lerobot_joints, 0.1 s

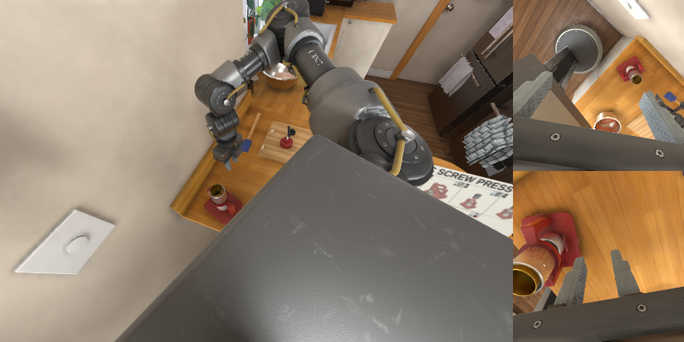R joints 98 41 -116 124 -69 -6 -19, 420 -278 1088, 0 0 -100, 17 -98 0, 32. L joints 160 17 -102 116 -61 63 -113, 309 87 1511, 0 0 -100, 74 -67 0, 110. Torso joints 945. Base. Head -49 57. Camera 96 -54 1627, 36 -41 -84, -75 -66 0
{"right_j1.pos": 98.0, "right_j2.pos": 41.1, "right_j3.pos": -116.2, "right_j4.pos": 124.2, "right_j5.pos": -69.5, "right_j6.pos": -6.4, "right_j7.pos": -19.5, "right_grip.pos": 29, "left_j1.pos": 160.1, "left_j2.pos": 16.8, "left_j3.pos": -101.8, "left_j4.pos": 116.0, "left_j5.pos": -61.2, "left_j6.pos": 63.4, "left_j7.pos": -112.8, "left_grip.pos": 100, "t1.pos": 944.8, "forward.pos": 0.0, "left.pos": 0.0, "turn_left.pos": 0.0, "pan.pos": -48.7, "tilt.pos": 57.2}

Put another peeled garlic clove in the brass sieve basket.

{"right_j1.pos": 96.3, "right_j2.pos": 49.7, "right_j3.pos": -118.3, "right_j4.pos": 117.4, "right_j5.pos": -67.7, "right_j6.pos": -7.1, "right_j7.pos": -15.2, "right_grip.pos": 29, "left_j1.pos": 160.0, "left_j2.pos": 17.1, "left_j3.pos": -101.7, "left_j4.pos": 116.3, "left_j5.pos": -61.1, "left_j6.pos": 63.3, "left_j7.pos": -112.6, "left_grip.pos": 100, "t1.pos": 945.5, "forward.pos": 0.0, "left.pos": 0.0, "turn_left.pos": 0.0, "pan.pos": -48.6, "tilt.pos": 57.2}
